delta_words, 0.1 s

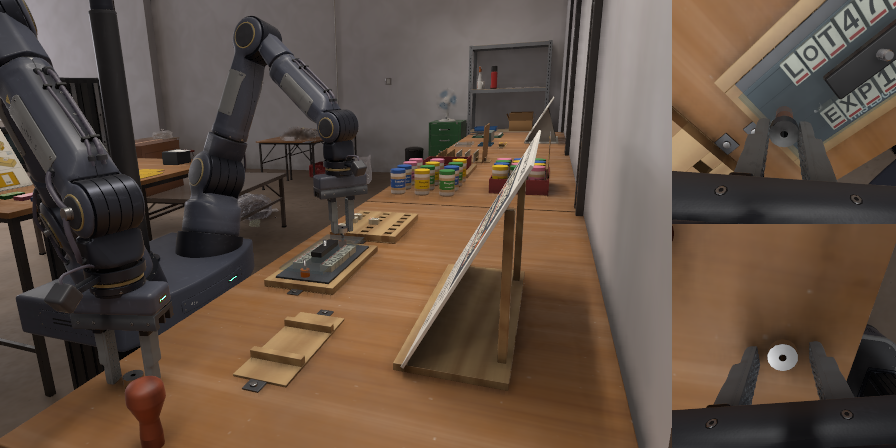R -277 345 573, 0 100 0, -99 0 14, 44. L 2 298 1082, 0 100 0, -93 0 -37, 25. Base. Camera 361, -1 26 97, 100 4 0

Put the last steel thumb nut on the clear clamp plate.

R away 1 tipaway 0 close 31 L right 0 close 12 B500500500
